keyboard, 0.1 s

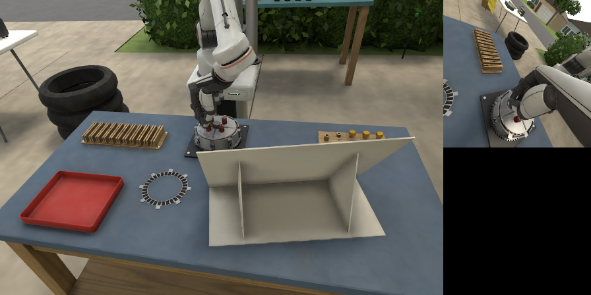R -83 534 781, -1 100 1, -55 -2 84, 0, tips 35 60 173, 33 79 176, 8 83 177, -14 60 82, -30 58 74. Base. Camera 636, -4 64 77, 100 7 0

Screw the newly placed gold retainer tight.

> z21 thumb -1 -3 1 index 1 2 0 middle 0 1 0 ring 0 -3 5 little 0 -1 -2
